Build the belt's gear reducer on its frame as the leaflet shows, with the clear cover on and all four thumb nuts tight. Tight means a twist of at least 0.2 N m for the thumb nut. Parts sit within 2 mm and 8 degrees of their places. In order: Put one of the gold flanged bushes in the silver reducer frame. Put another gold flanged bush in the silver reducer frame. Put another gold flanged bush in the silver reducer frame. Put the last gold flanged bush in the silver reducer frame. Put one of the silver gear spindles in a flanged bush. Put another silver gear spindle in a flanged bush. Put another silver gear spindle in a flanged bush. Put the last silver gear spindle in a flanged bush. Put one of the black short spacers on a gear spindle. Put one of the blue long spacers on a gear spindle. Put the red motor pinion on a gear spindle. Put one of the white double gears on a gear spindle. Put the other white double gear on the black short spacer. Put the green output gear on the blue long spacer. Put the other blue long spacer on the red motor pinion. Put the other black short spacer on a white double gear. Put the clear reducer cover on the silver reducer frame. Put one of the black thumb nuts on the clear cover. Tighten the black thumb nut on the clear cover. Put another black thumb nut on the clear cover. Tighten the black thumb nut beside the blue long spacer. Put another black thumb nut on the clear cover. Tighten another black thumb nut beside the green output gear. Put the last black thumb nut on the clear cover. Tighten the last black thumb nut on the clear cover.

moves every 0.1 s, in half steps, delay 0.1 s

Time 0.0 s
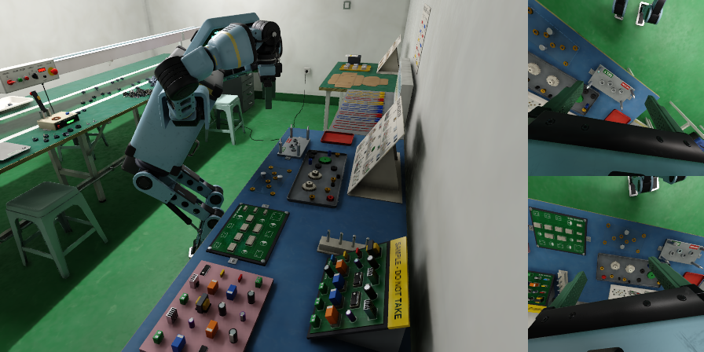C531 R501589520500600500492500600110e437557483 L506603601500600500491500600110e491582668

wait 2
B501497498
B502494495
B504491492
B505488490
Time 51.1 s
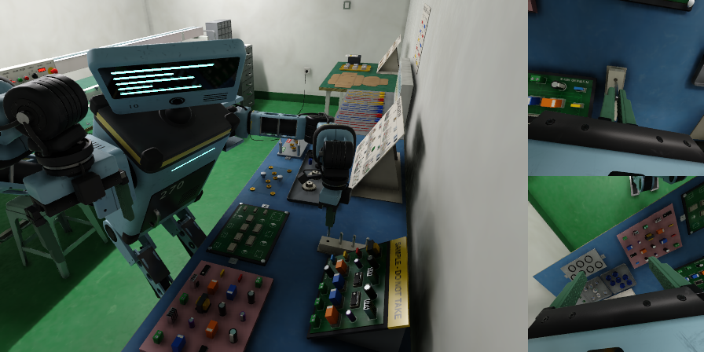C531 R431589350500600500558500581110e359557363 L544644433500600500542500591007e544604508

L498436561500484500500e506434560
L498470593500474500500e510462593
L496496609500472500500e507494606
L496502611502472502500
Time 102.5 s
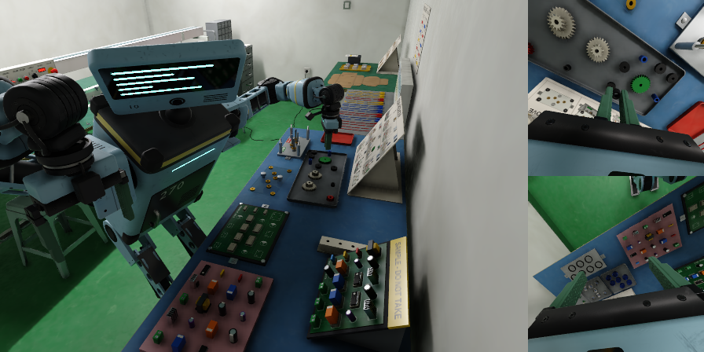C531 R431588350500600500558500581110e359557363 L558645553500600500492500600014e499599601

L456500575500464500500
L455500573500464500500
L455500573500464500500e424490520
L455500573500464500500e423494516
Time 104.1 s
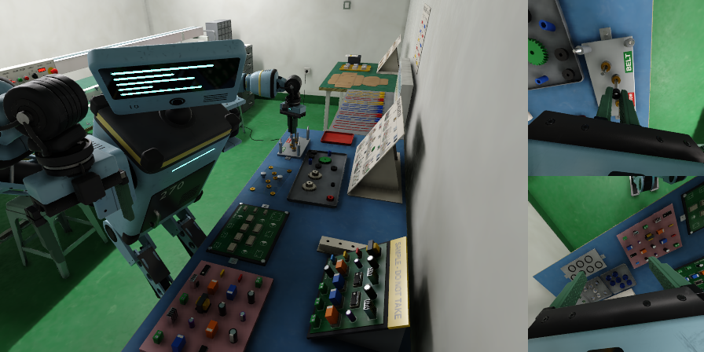C531 R431589350500600500558500581110e359557363 L528649601500600500423500564014e452594608

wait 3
L500502500
L500508500
L500510500
L502510500
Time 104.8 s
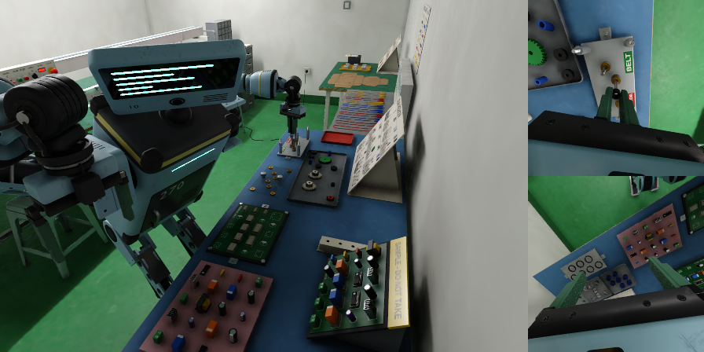C531 R431589350500600500558500581110e359557363 L529650601500600500423500564014e452594608

L500512500
L500512500
L500510500
L500512500
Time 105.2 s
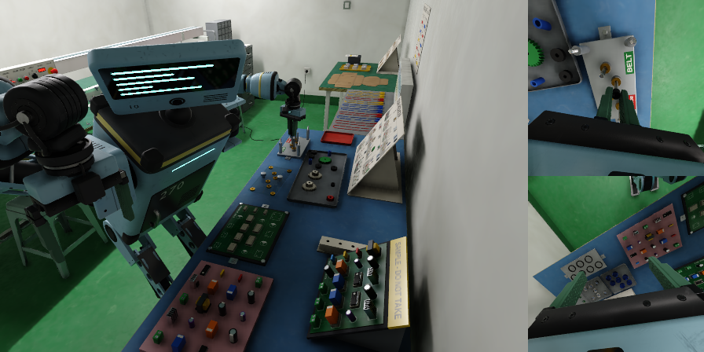C531 R431589350500600500558500581110e359557363 L529653601500600500423500564014e452595608

L500512500
L500512500
L500510500
L500510500
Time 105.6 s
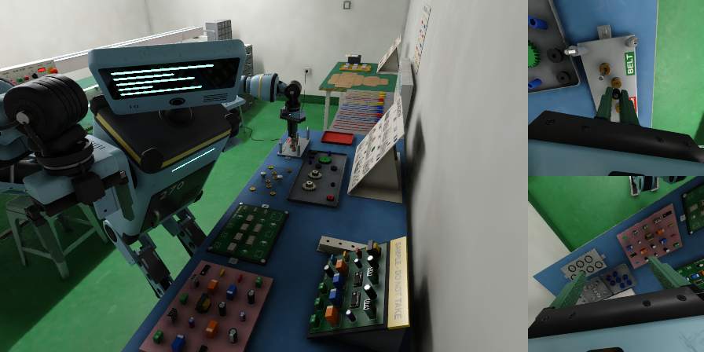C531 R431589350500600500558500581110e359557363 L529655601500600500423500564014e452595608

L500512500
L500512500
L500510500
L500512500
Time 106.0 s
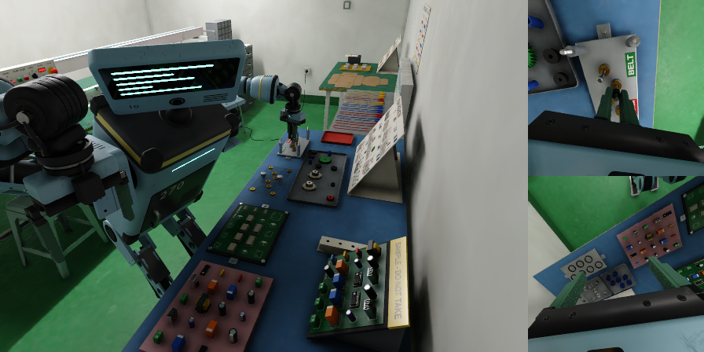C531 R431589350500600500558500581110e359557363 L529658601500600500423500564014e452596609

L500512500
L500510500e500512502
L500510500e500512502
L500512500e502504500
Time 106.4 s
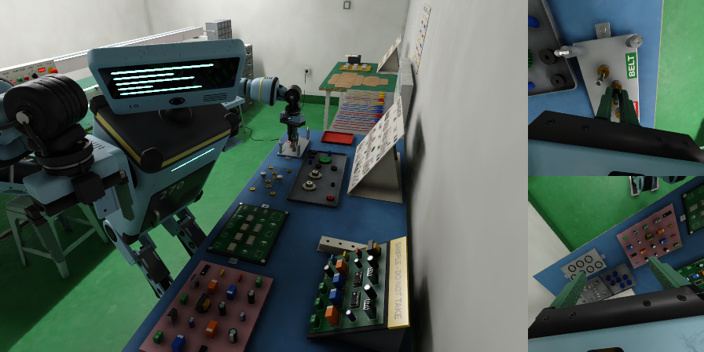C531 R431588350500600500558500581110e359557363 L529660601500600500423500564014e452597609

L500512500
L500510500
L500510500
L500510500
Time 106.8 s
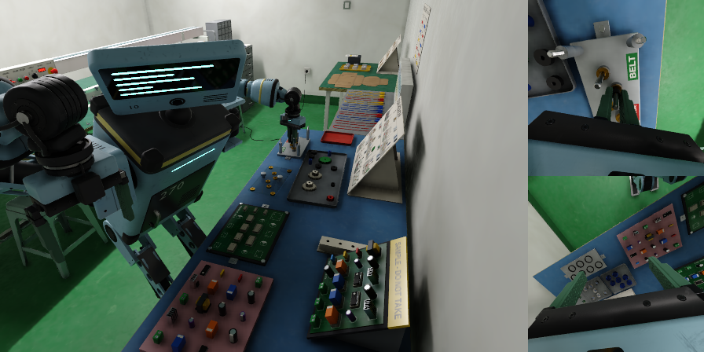C531 R431589350500600500558500581110e359557363 L529663601500600500423500564014e453598609

L500508500
hold
hold
hold
L500500500
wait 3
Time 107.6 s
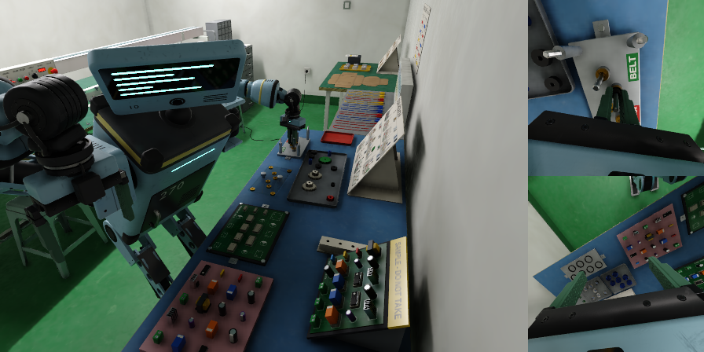C531 R431589350500600500558500581110e359557363 L529664601500600500423500564014e453598609

L500500500500500500514
L500500500500500500508
hold
hold
L500498500
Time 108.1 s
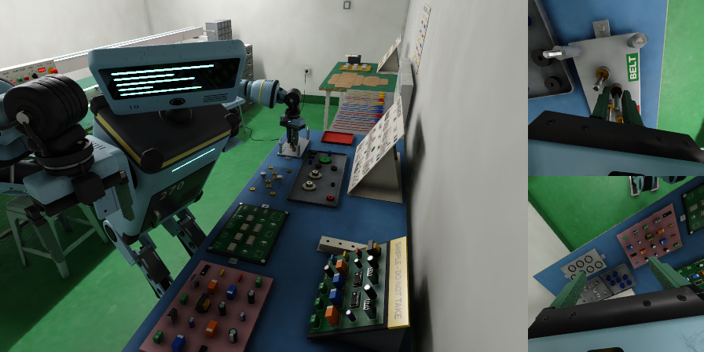C531 R431589350500600500558500581110e359557363 L529664601500600500423500564022e453598609

L500488500
L500472500
L500450500
L508434495e506488499
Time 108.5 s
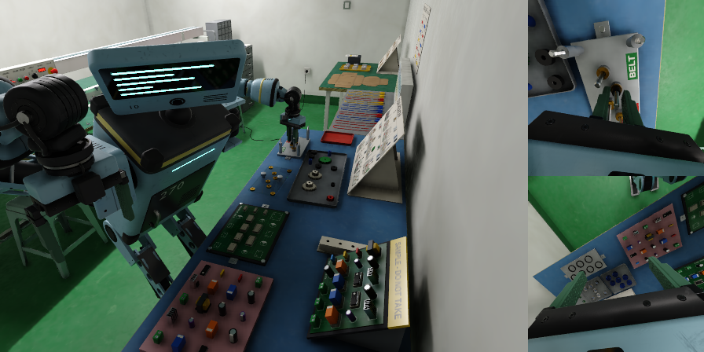C531 R431589350500600500558500581110e359557363 L529659601500600500423500564022e452595608

L529430485
L553442472
L576470460
L590494454500500502504e598506498
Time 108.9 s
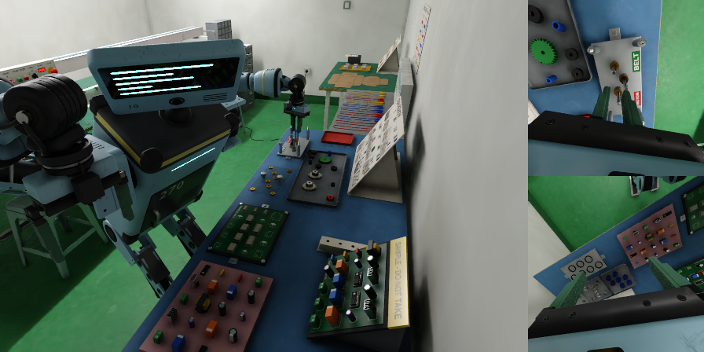C531 R431589350500600500558500581110e359557363 L537646597500600500423500564022e464593609

L595502452e606512491
L595502452e599514485
L593502452500500498497e600514477
L584512457e588514475
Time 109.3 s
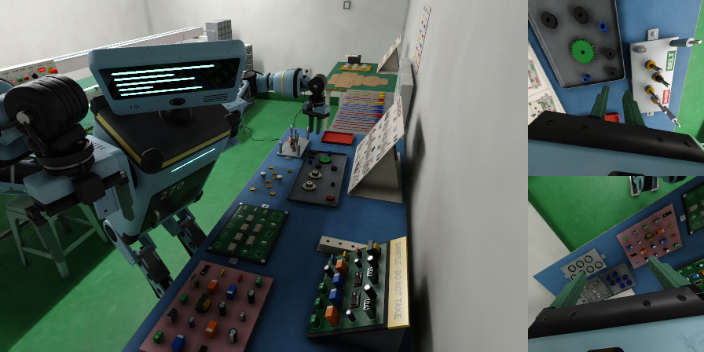C531 R431588350500600500558500581110e359557363 L558646587499600500423500564025e487596606

L563540467e562518479
L540558480
L519556492
L506542497
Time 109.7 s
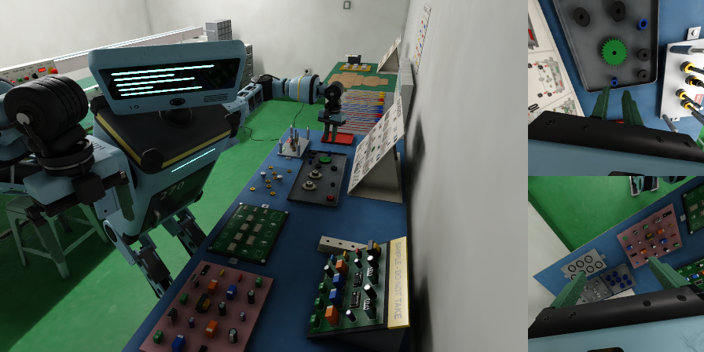C531 R431589350500600500558500581110e359557363 L570655580500600500423500564023e497598602

L500526500
L500514500
hold
hold
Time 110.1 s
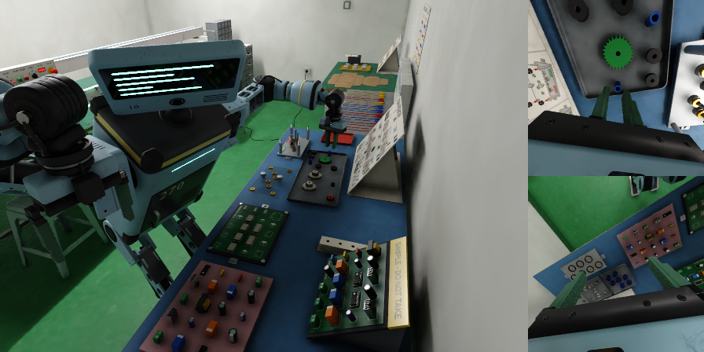C531 R431589350500600500558500581110e359557363 L570660580500600500423500564023e497598602

hold
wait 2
L498506500
L496514502
L496522502
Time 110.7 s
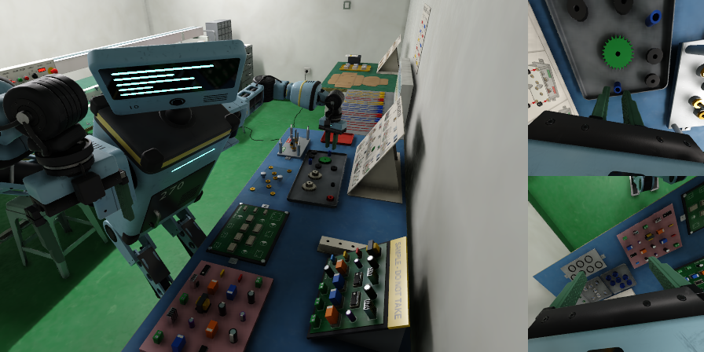C531 R431589350500600500558500581110e359557363 L570661581500600500423500564023e497598602

L496528502
L498526500
L500516500
L500508500
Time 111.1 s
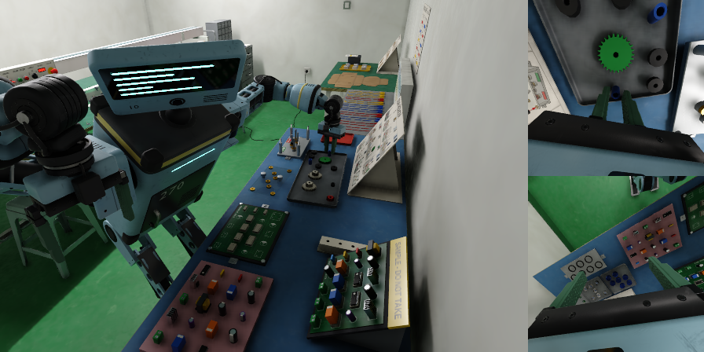C531 R431589350500600500558500581110e359557363 L570666581500600500423500564023e497598602

hold
hold
L500500500500500500477
hold
hold
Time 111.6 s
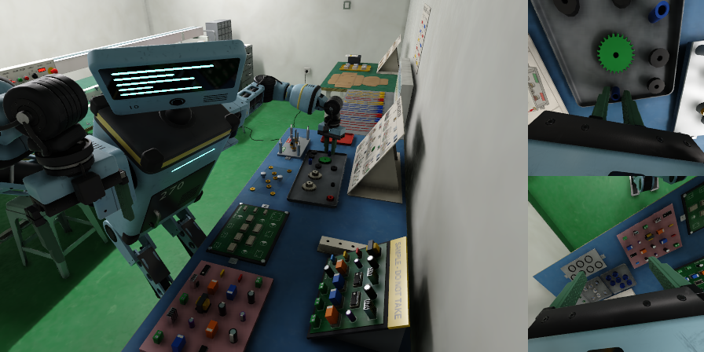C531 R431589350500600500558500581110e359557363 L570667581500600500423500564015e497598602

hold
hold
hold
L500490500
L500476500
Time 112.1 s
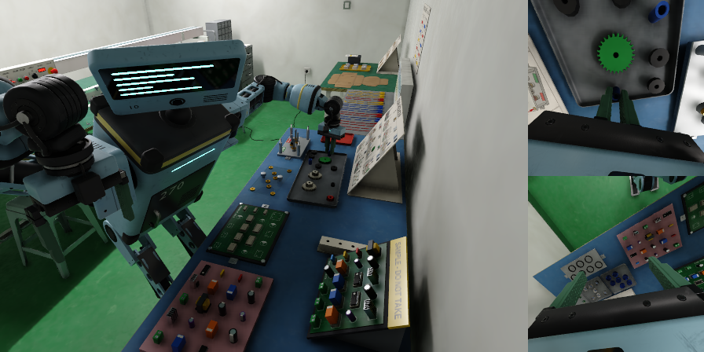C531 R431589350500600500558500581110e359557363 L570666581500600500423500564014e497598602

L500452500
L498432500e494500503
L488416503e488500505
L475410507e479492508
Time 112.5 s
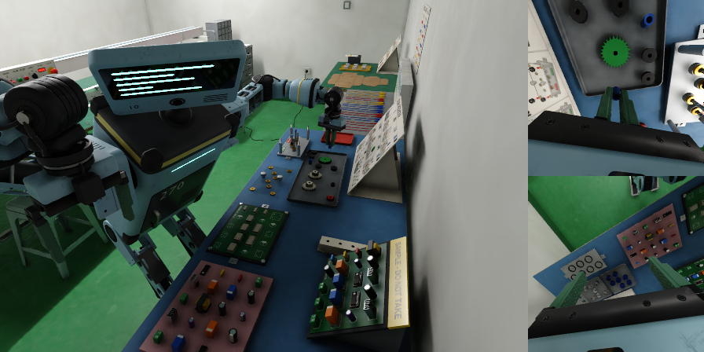C531 R431589350500600500558500581110e359557363 L569652581500600500423500564014e495598603

L443436516500498500500e450484517
L414472525500494500500e418484525
L401492531498492500500e400486525
L398498529498494502500e397490519
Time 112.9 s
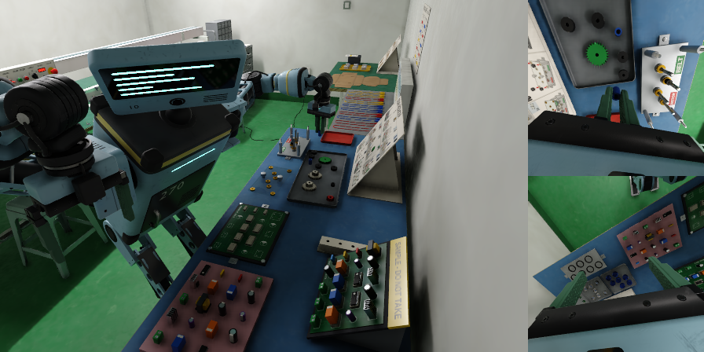C531 R431589350500600500558500581110e359557363 L552643586501600500421501561014e478595608

L400502527500494502500
L408506524500494502500
L432512519
L455518513498496500500
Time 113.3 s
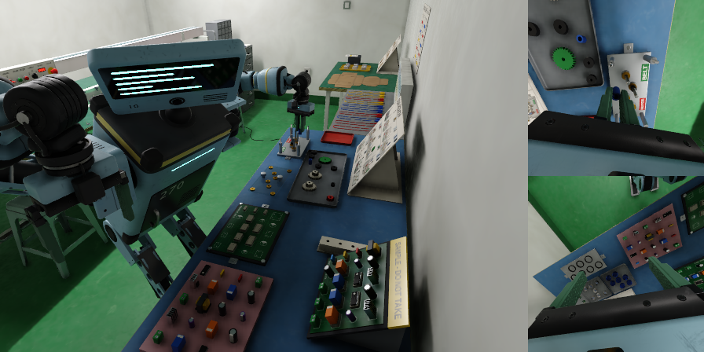C531 R431589350500600500558500581110e359557363 L533644591501600500419501558014e458593609

L477518507
L492514503
hold
hold
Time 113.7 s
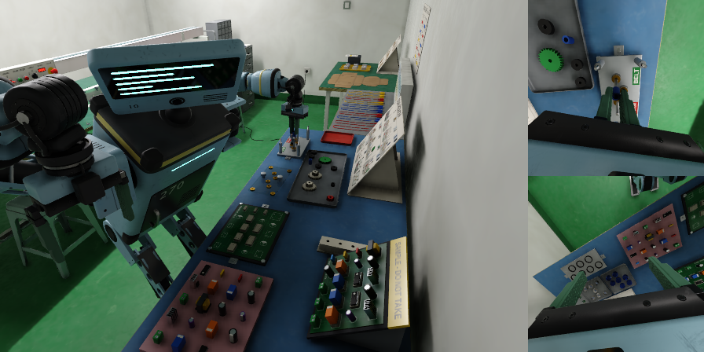C531 R431589350500600500558500581110e359557363 L530647592501600499418501557014e455593609

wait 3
L500502500
L500506500e502506500
L500510500e504506500
L502512500e500508502
L502512500
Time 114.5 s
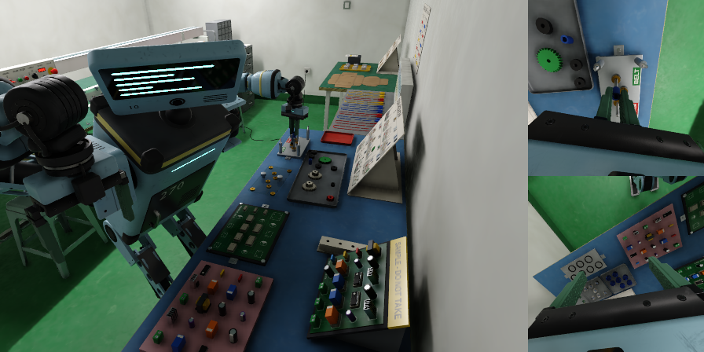C531 R431589350500600500558500581110e359557363 L530648592500600500418501557014e455594609

L500512498
L498512500
L500510500
L500510500
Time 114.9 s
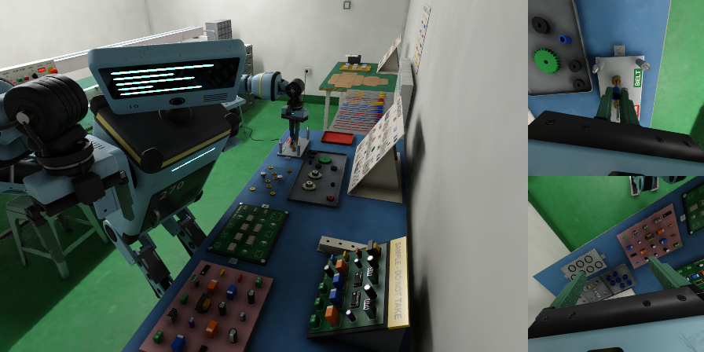C531 R431589350500600500558500581110e359557363 L530651591501600499418501557014e455595609

L500512500
L500512500
L500510500
L500510500
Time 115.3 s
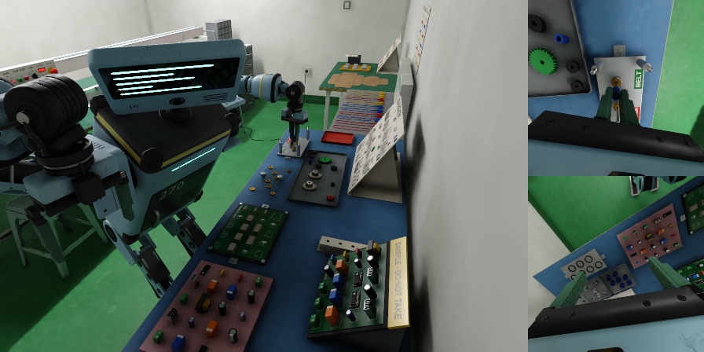C531 R431589350500600500558500581110e359557363 L530654591501600499418501557014e455595609

L500512500
L500512500
L500510500
L500510500
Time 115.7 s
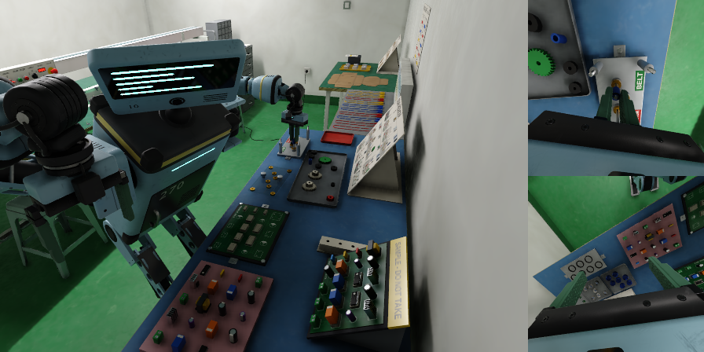C531 R431589350500600500558500581110e359557363 L530656591501600499418501557014e455595609

L500512500
L500512500
L500510500
L500510500
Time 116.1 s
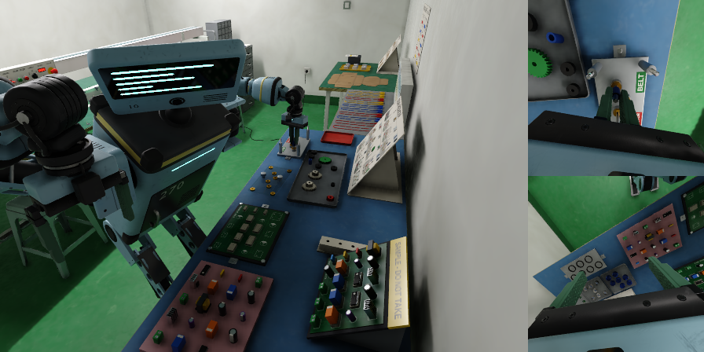C531 R431589350500600500558500581110e359557363 L530658591500600499418501557014e455596609

L500512500
L500512500e502506500
L500510500e502506500
L500506500e502504500
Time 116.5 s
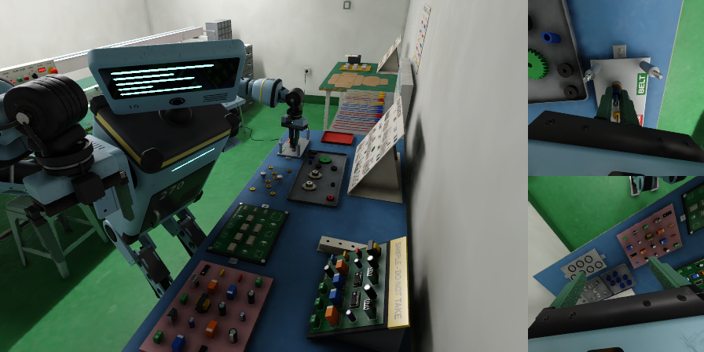C531 R431589350500600500558500581110e359557363 L530661591500600499418501557014e456596609

Le502502500
hold
hold
L500500500
hold
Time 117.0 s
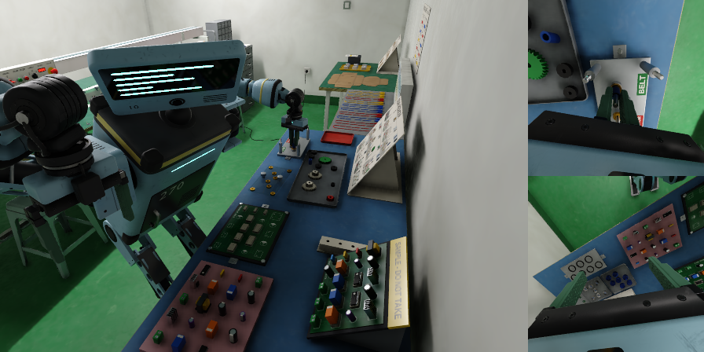C531 R431589350500600500558500581110e359557363 L530661591501600500418501557014e456596609

hold
hold
L500500500500500500514
L500500500500500500508
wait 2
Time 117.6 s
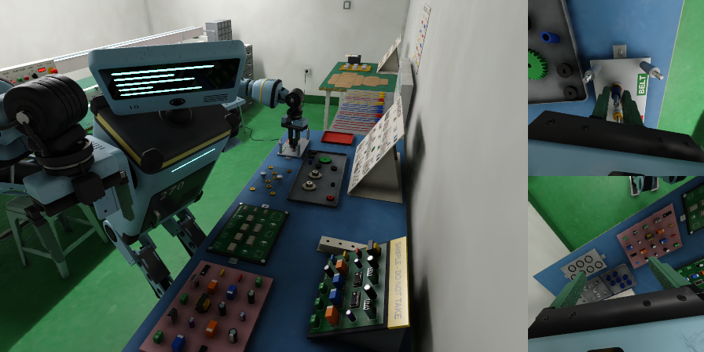C531 R431589350500600500558500581110e359557363 L530661591501600499418501557022e455596609

L500498500
L500490500
L500474500
L500450500
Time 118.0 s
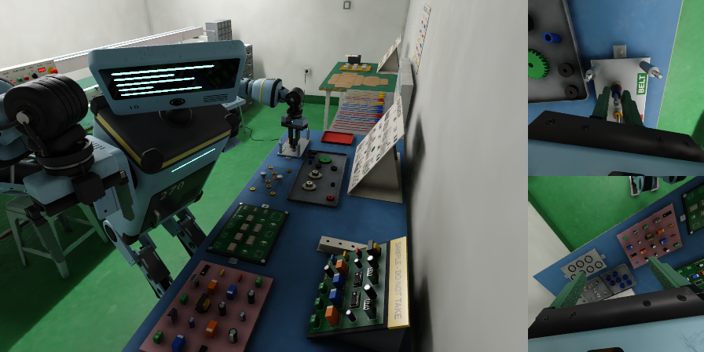C531 R431589350500600500558500581110e359557363 L530658591501600500418501557022e455596609

L503438488500504500500e506486497
L510442463500514502500e522496502
L517458434500522502500
L523480413500528500500
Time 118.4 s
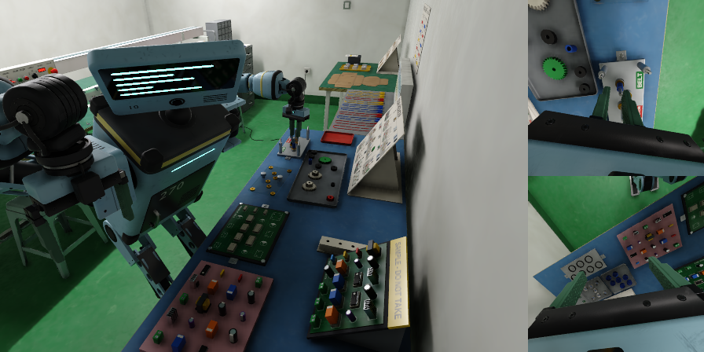C531 R431588350500600500558500581110e359557363 L532647586500600500422500563022e457594609

L524496403500534500500
L525500399500534500500
L525500399500532500504e588512491
L524500401500532500500e589518486
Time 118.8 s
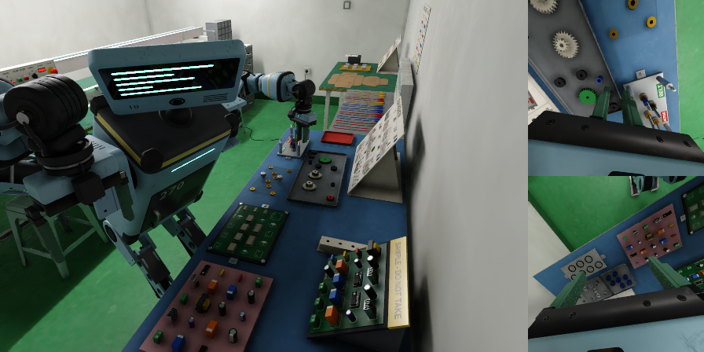C531 R431589350500600500558500581110e359557363 L538645562500600500442500582025e477595608

L524500403500534500505e594518478
L526500403498536500500e597518470
L526500401498536500504e600524461
L526502401500534500500
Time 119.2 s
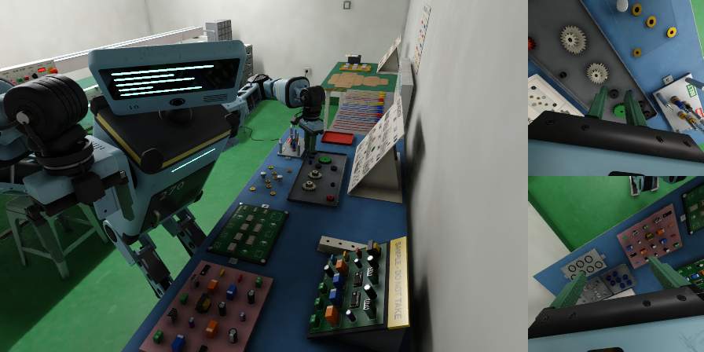C531 R431588350500600500558500581110e359557363 L544645540500600500466500594034e498599602

L526500401500534500500
L524500403500534500500
L524500403500534498500
L526500401498532498500
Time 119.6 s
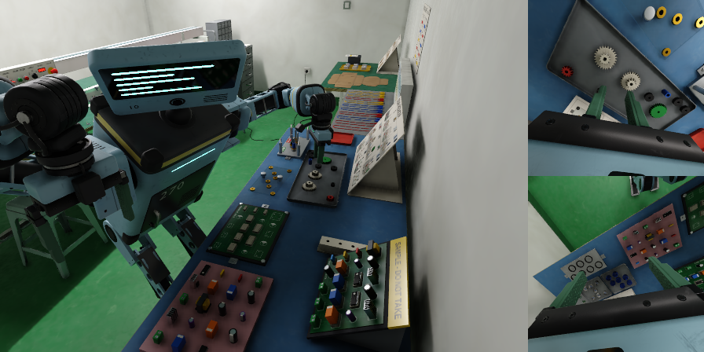C531 R431589350500600500558500581110e359557363 L549645519500600500491500600034e520606588

L524504403498532500505
L522512409500534500500
L520526423500530500500
L512548444500518500497e526514459
